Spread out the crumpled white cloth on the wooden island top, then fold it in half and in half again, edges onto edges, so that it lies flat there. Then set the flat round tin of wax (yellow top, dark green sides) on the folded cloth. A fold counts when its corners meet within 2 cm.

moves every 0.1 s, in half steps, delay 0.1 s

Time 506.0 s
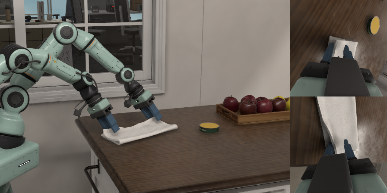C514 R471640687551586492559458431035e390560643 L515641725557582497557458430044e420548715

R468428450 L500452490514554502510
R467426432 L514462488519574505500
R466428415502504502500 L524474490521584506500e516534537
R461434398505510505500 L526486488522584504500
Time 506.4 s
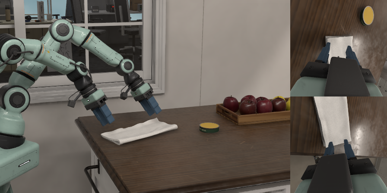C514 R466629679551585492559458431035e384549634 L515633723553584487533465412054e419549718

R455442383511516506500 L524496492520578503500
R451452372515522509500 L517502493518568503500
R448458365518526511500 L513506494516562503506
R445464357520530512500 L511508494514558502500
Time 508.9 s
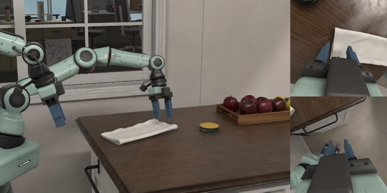C514 R436605598531595505515500401035e346531581 L522641720515595471424492436057e441578721

L501532506
L501522504
L500514502
hold
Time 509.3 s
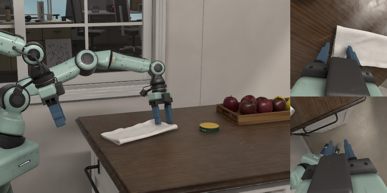C514 R436605598531595505515500401035e346531581 L522646721514595471425492435057e441580722

hold
hold
L502500500500500500460
L502500500500500500460
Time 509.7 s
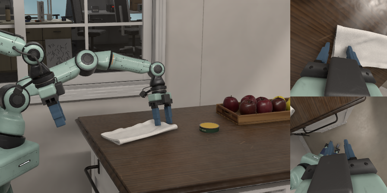C514 R436605598531595505515500401035e346531581 L522647721514595471425492435045e441580722

L500500500500500500460
L500500500502500500492
L500502500502500500495
L500502500500500500495
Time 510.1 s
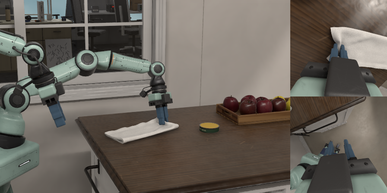C514 R436605598531595505515500401035e346531581 L522646721514595472425492435010e441580721

L500502500500500500495
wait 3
L498490500
L496476497500500498500
L491452494503500496500
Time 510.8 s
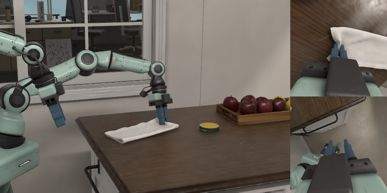C514 R436605598531595505515500401035e346531581 L522646721514595472425492435009e441579721

L484434487505500493500
L470422475510502490500
L456418462515502482500
L439424451522502477500
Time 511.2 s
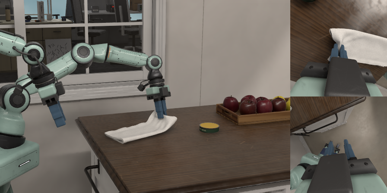C514 R436605598531595505515500401035e346531581 L518634717519595476424499435008e433565721

L427434443525502472500
L418454435527502470500
L414472433529502471500
L412494430529502470500
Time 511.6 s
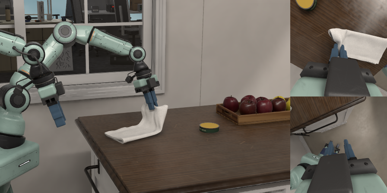C514 R436605598531595505515500401035e346531581 L508625709533594489425519437008e415544713

L412512432527502472500
L420524436523502473500
L430532444520502479500
L440536449517502481500
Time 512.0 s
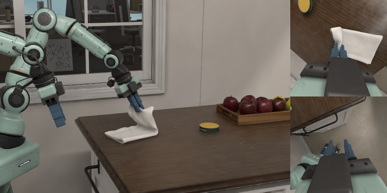C514 R436605598531595505515500401035e346531581 L494627698548588504429541442008e402535705

L445540454515502484500
L449544457513502484500
L450548459513502486500
L456550462510502488500
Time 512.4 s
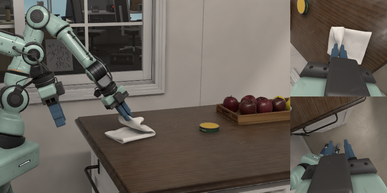C514 R436605598531595505515500401035e346531581 L485633690555583511433552447008e401534704

L467544470506500491500
L477538478503500492500
L486530485
L491522492
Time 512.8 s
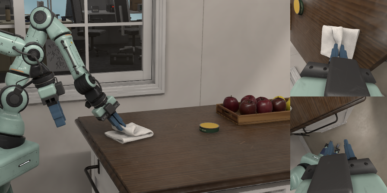C514 R436605598531595505515500401035e346531581 L480641685560579514435557450008e406536705

L497512495
hold
L498502500
hold
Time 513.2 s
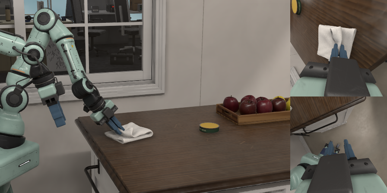C514 R436605598531595505515500401035e346531581 L479643685560579514436558450008e408537705

hold
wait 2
L500496500500500500516
L496490499
L492480497500500500508
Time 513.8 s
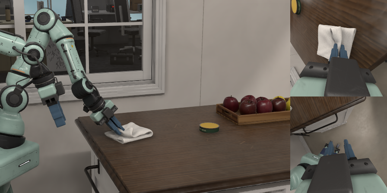C514 R436605598531595505515500401035e346531581 L479643685560579514436558450024e407536705

L483460495
L479436494498498500500
L490416500496494499500
L511410506490490496511e419474474
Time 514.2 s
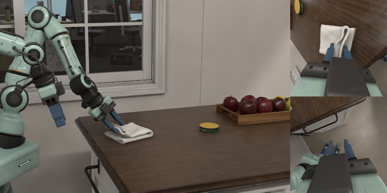C514 R436605598531595505515500401035e346531581 L476636684560579514436558449030e396532702

L554428515483482495500
L593454526473474491509
L624480535467466490500
L641496542464462488510
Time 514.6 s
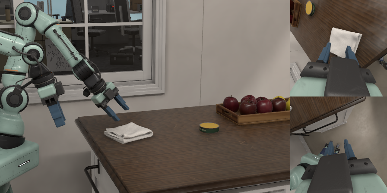C514 R436605598531595505515500401035e346531581 L485624687561578512444554437050e396532702

L650504546462458487500
L657508545460458485509
L657508545460456485500
L655508545462458485509
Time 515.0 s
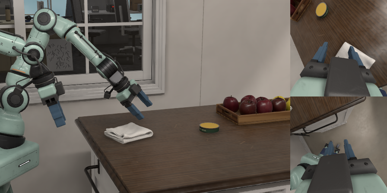C514 R436605598531595505515500401035e346531581 L510625694564576510465541416069e413541708

L653510544462458487500e600584531
L651512542462458487509e599594527
L651512542460458487500e598606519
L649514540462458485507e596614506
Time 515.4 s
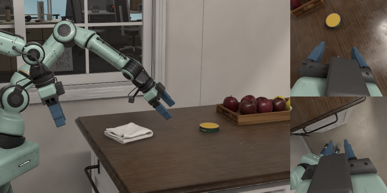C514 R436605598531595505515500401035e346531581 L535626702567573509489522403087e430556713

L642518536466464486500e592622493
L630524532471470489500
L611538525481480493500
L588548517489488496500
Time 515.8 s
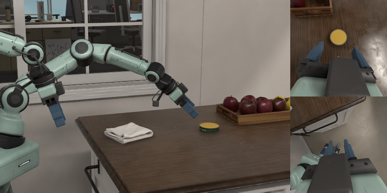C514 R436605598531595505515500401035e346531581 L558629708570571509510503401094e445577711

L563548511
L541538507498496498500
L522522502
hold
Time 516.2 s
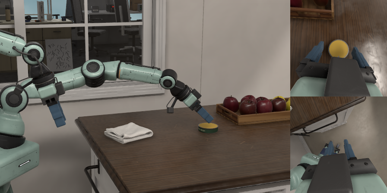C514 R436605598531595505515500401035e346531581 L568636710571570509514499401094e452591705

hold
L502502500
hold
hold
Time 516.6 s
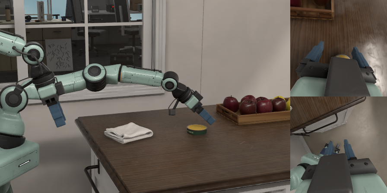C514 R436605598531595505515500401035e346531581 L569637710571570510514500401094e452592704

hold
L491500494499500504500
L478500488498500510500
L463500479497500518500
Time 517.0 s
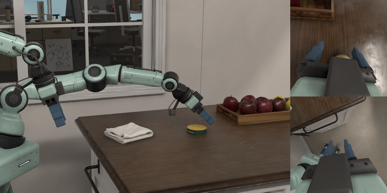C514 R436605598531595505515500401035e346531581 L569637710570570510514499401094e452591704

L452502474498500524500
L448506471498500526500
L450514469498500526500
L463526478497500520500
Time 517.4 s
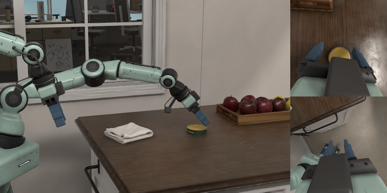C514 R436605598531595505515500401035e346531581 L561637705561579508514500401094e450585705

L476538484
L489542492499500506500
L494542497
L498532500
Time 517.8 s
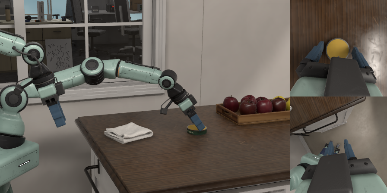C514 R436605598531595505515500401035e346531581 L557643703555583508514500401094e450586705

L500522502
L500512502
hold
hold
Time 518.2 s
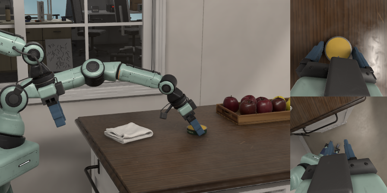C514 R436605598531595505515500401035e346531581 L557647703555583508514500401094e451587706

L500500500500500500497
hold
L500500500500500500497
hold
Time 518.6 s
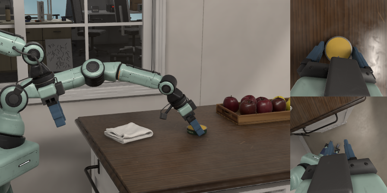C514 R436605598531595505515500401035e346531581 L557647703555583508514500401088e451587706

L500500500500500500497
hold
L500500500500500500497
hold
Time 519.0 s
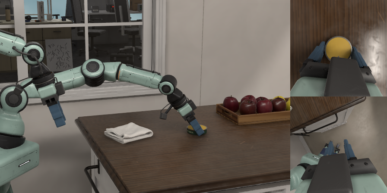C514 R436605598531595505515500401035e346531581 L557647703555583508514499401083e451587706

L500500500500500500497
hold
L500500500500500500497
L500500500500500500497
L500500500500500500497
L500500500500500500497
L500500500500500500497
L500500500500500500497
L500500500500500500497
L498494500500500500497
L494482499500500500497
L484468499500500500497
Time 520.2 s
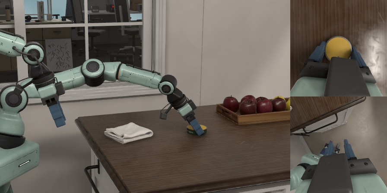C514 R436605598531595505515500401035e346531581 L557646703555583507514499401082e450586706

L470456497500500500497
L450450494500500500497e460426534
L429452490500500500497
L409458487500502500497
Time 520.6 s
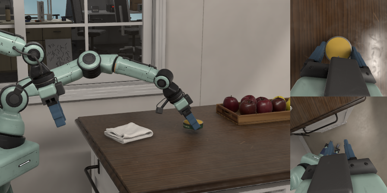C514 R436605598531595505515500401035e346531581 L548638702555583508514500401082e445575710

L394466482500502500497
L382478480500502500497
L374488477500504502497
L372498476500504502500
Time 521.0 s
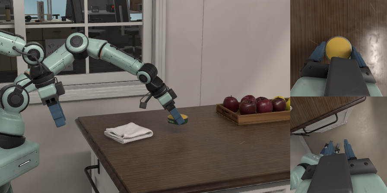C514 R436605598531595505515500401035e346531581 L529634698556583507513500401082e432558713

L373502474500506502497
L370504476500506502497
L368502478500506502497
L372504480498506502497
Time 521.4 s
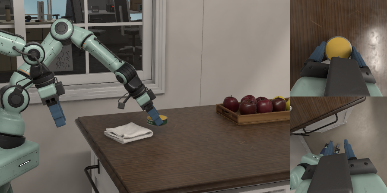C514 R436605598531595505515500401035e346531581 L511634694556583505510500400082e418544710

L384510480
L403518484500504500497
L425524485
L447526491
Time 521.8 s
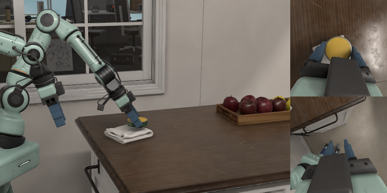C514 R436605598531595505515500401035e346531581 L493636691556583504507500400082e407537707

L466526494
L480524499
L488520500
L494512501
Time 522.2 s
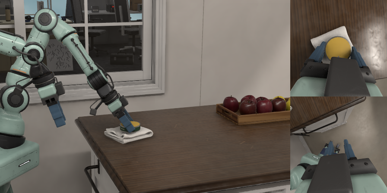C514 R436605598531595505515500401035e346531581 L489640690556583504507500400082e407537707

hold
hold
hold
L500500500500500500490
hold
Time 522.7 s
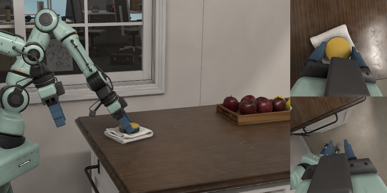C514 R436605598531595505515500401035e346531581 L488641691556583504507500400082e407537707

hold
L500498500
hold
L500496500
L500492500500500500514
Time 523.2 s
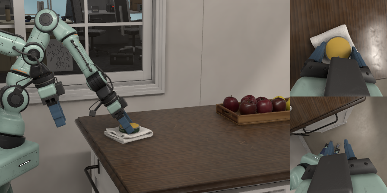C514 R436605598531595505515500401035e346531581 L488641691556583504507500400082e407537707

L498484502
L496472501
L491458503500500502500
L487444502499500504500
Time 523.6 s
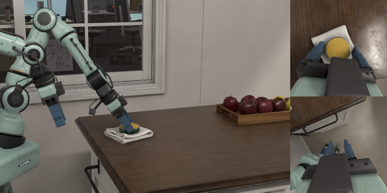C514 R436605598531595505515500401035e346531581 L488638691556583504507500400094e404535706

L480436499501500508500
L472432495500500512500
L461428493499500520500
L443422490497500528500
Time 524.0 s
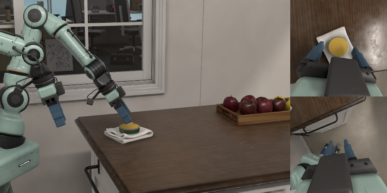C514 R436605598531595505515500401035e346531581 L485627691552585504508500400094e394531702

L433416489496500534500
L429416490496500536500
L436424493496500534500
L452440498497500528500
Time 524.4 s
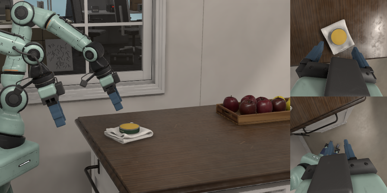C514 R436605598531595505515500401035e346531581 L474614689536593503508500400094e384529701

L467460501497500520500
L482480501498500512500
hold
hold
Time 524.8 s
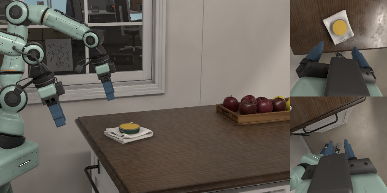C514 R436605598531595505515500401035e346531581 L469607689526597501508499400094e382529701

hold
hold
hold
hold
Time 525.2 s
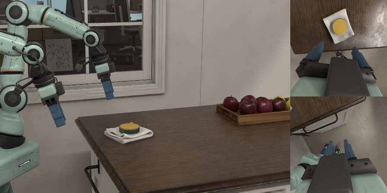C514 R436605598531595505515500401035e346531581 L469607689526597501508499400094e382529701

hold
hold
hold
hold
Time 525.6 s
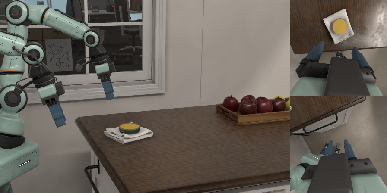C514 R436605598531595505515500401035e346531581 L469607689526597501508499400094e382529701

done
